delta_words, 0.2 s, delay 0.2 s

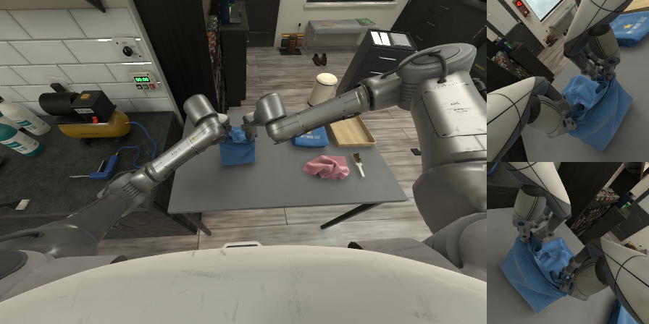R 31 535 469, 3 100 -8, -38 9 92, 0, tips 17 42 134, 26 56 136, 6 54 137, -11 51 131. L -84 533 461, -3 100 -8, -30 -9 -95, 0, tips 17 -41 135, 26 -55 135, 9 -56 137, -11 -51 132. Base. Camera 682, 0 84 54, 100 0 0

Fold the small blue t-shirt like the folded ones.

R down 2 away 3 tipaway 0t505537480i493478489m499487492r500501500 L left 1 down 1 away 2 tipaway 0t506459479i494519491m495516491r500499500 B500500500
